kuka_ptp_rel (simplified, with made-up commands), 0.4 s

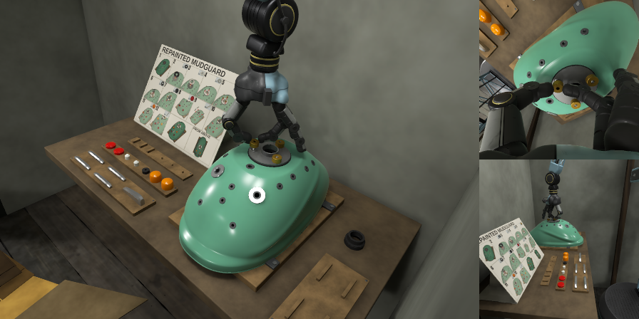R joints 4 53 -6 105 12 23 21, 691 -94 220, 0 0 -100, 77 -64 0, 14, tips 0 -21 158, 30 105 171, 0 16 161, -30 104 171. Torso joints 763. Base. Camera 148 -490 626, 64 52 -57, 66 -74 7

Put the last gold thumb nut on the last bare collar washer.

PTP_REL {A1 0.12, A2 -0.04, A3 0.03, A4 0.21, A5 -0.01, A6 -0.18, A7 -0.11}
GRIP(0.0)
